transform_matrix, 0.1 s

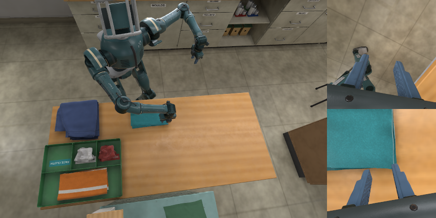R 526 -30 63, -3 -8 -100, 43 90 -8, 36. L 307 447 175, 1 0 -100, 94 -34 1, 44. Base. Camera 782 -398 1323, -24 30 -92, 64 76 8
right matrix: -0.900 0.434 -0.034 0.526 0.436 0.897 -0.077 -0.030 -0.003 -0.084 -0.996 0.063; gripper: 0.036
left matrix: 0.336 0.942 0.005 0.307 0.942 -0.336 -0.003 0.447 -0.001 0.006 -1.000 0.175; gripper: 0.044
base: 0.000 0.000 0.000

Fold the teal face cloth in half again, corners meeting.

right matrix: -0.946 0.322 -0.017 0.515 0.323 0.946 -0.037 -0.050 0.004 -0.040 -0.999 0.074
